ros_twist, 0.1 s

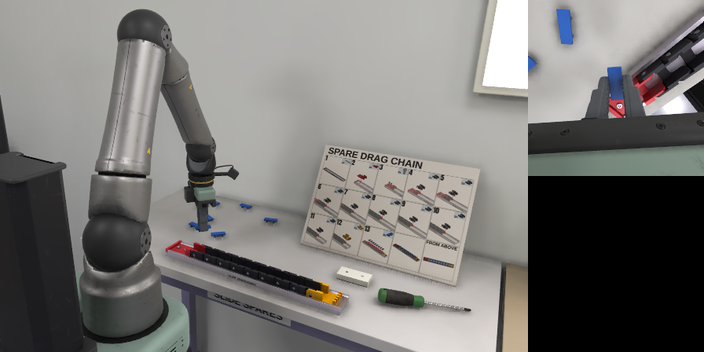R 433 102 74, 0 0 -100, -64 -77 0, 15. Base. Camera -469 -567 603, 83 45 -32, 48 -88 2

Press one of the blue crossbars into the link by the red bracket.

twist: {linear: {x: -0.044, y: -0.035, z: 0.005}, angular: {x: 0.00, y: -0.01, z: 0.67}}
gripper: {position: 0.000}
cmd_vel: {linear: {x: 0.000, y: 0.000}, angular: {z: 0.00}}
